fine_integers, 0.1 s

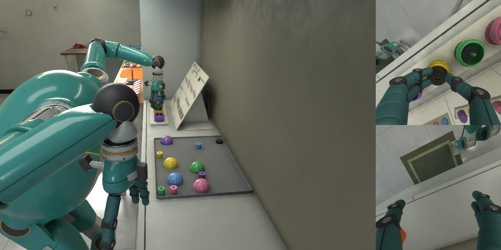R 250 -480 168, 0 0 -100, 36 93 0, 126, tips 0 -75 146, 12 74 147, -12 74 147. L 353 511 64, 0 0 -100, 62 79 0, 23, tips 0 21 145, 12 -19 146, -12 -20 146. Base. Camera 301 -908 543, 14 91 -38, 99 -14 2
24984,-48040,16792,-5787,-30852,21,12610,0,-7490,14558,1151,7367,14672,-1152,7367,14672,35270,51109,6387,-10215,-29702,55,2319,0,2089,14502,1152,-1900,14629,-1151,-1980,14616,0,0,0

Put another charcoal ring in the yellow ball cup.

24985,-48038,16791,-5787,-30851,22,12610,0,-7487,14560,1151,7360,14675,-1152,7360,14675,35263,51142,6394,-10209,-29707,56,867,0,1389,14302,1152,-1400,14529,-1151,-1480,14516,-3,9,0
